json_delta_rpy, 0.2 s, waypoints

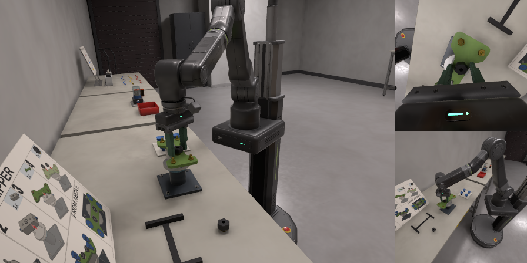R 628 121 1000, -1 0 -100, 100 2 -1, 42. Base. Camera 1112 656 1323, -69 -64 -35, -67 74 -5

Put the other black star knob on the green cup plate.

{"arm": {"position": {"x": 9.0, "y": 29.7, "z": 38.1}, "rotation": {"roll": 0.0, "pitch": 0.0, "yaw": 9.1}}, "base": {"forward": -0.1, "left": 0.1, "turn_left": 0.0}}
